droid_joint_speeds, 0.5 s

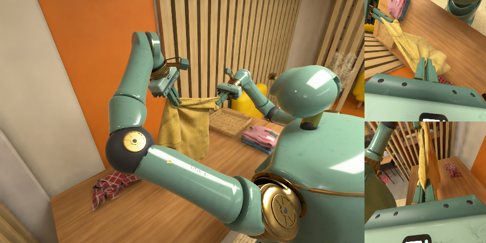R joints 75 34 -26 108 -97 92 -51, 482 -72 1154, -1 94 -34, 100 1 0, 4. L joints 142 40 -89 81 -88 123 -149, 480 162 1240, 0 -43 -90, -34 85 -40, 5. Torso joints 231. Base. Camera 37 504 1477, 67 -55 -50, -66 -75 -6

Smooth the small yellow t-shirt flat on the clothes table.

[-0.17, 0.33, 0.26, 0.34, 0.19, 0.11, 0.07, 0.98, -0.14, 0.07, 0.35, 0.50, 0.26, -0.41, 0.89, 0.97, 0.000, 0.000, 0.000, 0.000]
